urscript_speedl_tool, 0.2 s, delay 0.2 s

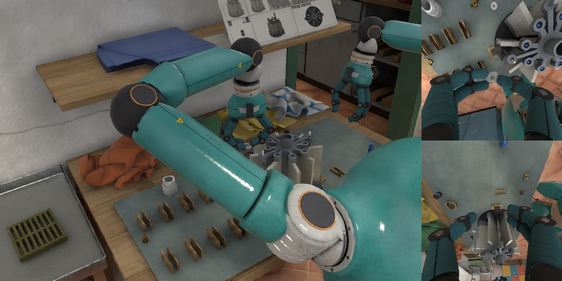R 356 561 1012, -22 97 -13, 51 0 -86, 53, tips 0 -36 145, 12 35 146, -12 35 146. L 55 528 808, -1 100 0, 99 0 14, 12, tips 0 17 130, 12 -13 131, -12 -12 131. Base. Camera 753, -3 53 85, 100 6 0

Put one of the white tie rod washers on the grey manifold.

speedl(in_tool([0.000, 0.000, 0.000, 0.00, 0.00, 0.00]), a=5) # right
rq_move(147) # right
set_thumb([0.000, 0.000, 0.000]) # right
set_index([0.000, 0.000, 0.000]) # right
set_middle([0.000, 0.000, 0.000]) # right
speedl(in_tool([0.023, 0.070, 0.009, -0.05, 0.01, -0.35]), a=5) # left
rq_move(255) # left
set_thumb([0.000, 0.000, 0.000]) # left
set_index([0.000, 0.000, 0.000]) # left
set_middle([0.000, 0.000, 0.000]) # left
set_base([0.000, 0.000, 0.00])
